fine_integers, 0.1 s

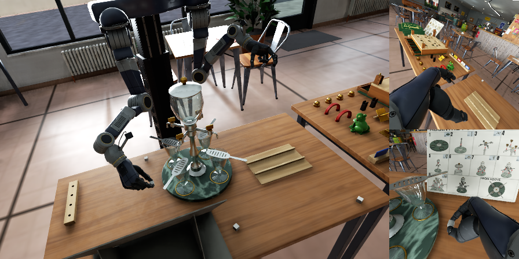R 532 -358 59, 19 57 -80, 95 -32 0, 5, tips 15 32 124, 16 59 126, 7 45 65, -10 42 57, -22 41 52. L 431 324 313, 67 -46 -58, -57 -82 -1, 85, tips 15 4 124, 24 -96 126, 7 -96 125, -10 -40 66, -21 -39 59. Base. Camera 1172 -470 765, -70 37 -61, 53 84 -10
53222,-35836,5912,-21757,-15614,-7247,456,1488,3229,12397,1563,5880,12584,681,4489,6453,-973,4215,5732,-2187,4115,5190,43109,32437,31328,24518,-7724,12749,8482,1522,355,12434,2388,-9629,12563,659,-9625,12504,-965,-3991,6616,-2116,-3875,5921,0,0,0

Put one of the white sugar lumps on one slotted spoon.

53854,-35430,10036,-21510,-15862,-7155,0,1542,4020,12163,1664,5032,12298,674,4438,6466,-981,4234,5729,-2143,4078,5213,43103,32443,31328,24516,-7724,12751,8442,1512,294,12434,2385,-9648,12559,654,-9625,12525,-969,-3989,6625,-2096,-3891,5853,18,22,0
